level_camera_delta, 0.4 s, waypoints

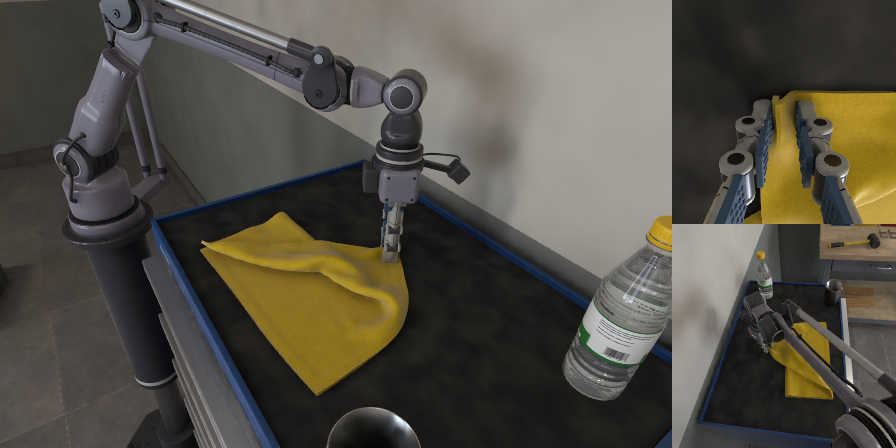R 91 403 533, 0 100 -4, 0 -4 -100, 16. Camera 424, 1 56 83, 100 -2 0

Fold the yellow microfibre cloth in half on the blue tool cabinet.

R500503500501500500496
